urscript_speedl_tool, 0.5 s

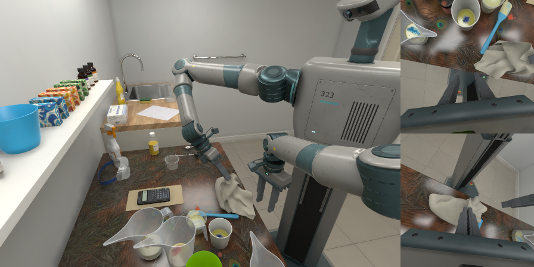R 117 594 721, 58 81 -9, 33 -34 -88, 2. L 242 594 568, 0 100 0, -51 -1 86, 46. Camera 1508, 0 46 89, 100 0 0

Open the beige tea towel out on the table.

speedl(in_tool([0.001, 0.000, 0.000, -0.01, 0.00, 0.00]), a=5) # right
rq_move(250) # right
speedl(in_tool([0.010, 0.100, 0.079, -0.04, -0.32, -0.47]), a=5) # left
rq_move(163) # left
